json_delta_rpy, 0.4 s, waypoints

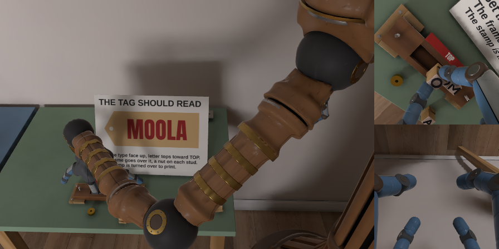R 366 -209 99, 16 2 -99, 98 13 16, 90, tips 0 -55 179, 54 0 179, 0 55 179, -54 0 179. L 575 596 80, 15 -12 -98, 77 -61 19, 20, tips 0 19 179, 131 0 169, 0 -20 179, -131 0 170. Base. Camera -194 789 973, 61 -45 -66, -61 -79 -3

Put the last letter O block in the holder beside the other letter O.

{"right": {"position": {"x": 0.4, "y": -0.7, "z": -0.3}, "rotation": {"roll": 0.0, "pitch": 0.3, "yaw": 0.0}, "index": {"index_x": 0.4, "index_y": 0.0, "index_z": 0.5}, "middle": {"middle_x": 0.0, "middle_y": 0.4, "middle_z": 0.5}, "ring": {"ring_x": -0.4, "ring_y": 0.0, "ring_z": 0.5}}, "left": {"position": {"x": 1.2, "y": -1.1, "z": -19.7}, "rotation": {"roll": 2.0, "pitch": 1.9, "yaw": 0.5}, "grip": 0.03, "thumb": {"thumb_x": 0.0, "thumb_y": -5.0, "thumb_z": -2.1}, "index": {"index_x": -0.4, "index_y": 0.0, "index_z": 0.2}, "middle": {"middle_x": 0.0, "middle_y": 6.8, "middle_z": -3.0}, "ring": {"ring_x": -5.6, "ring_y": 0.0, "ring_z": -5.0}}, "base": {"forward": 0.3, "left": -0.2, "turn_left": 0.0}}
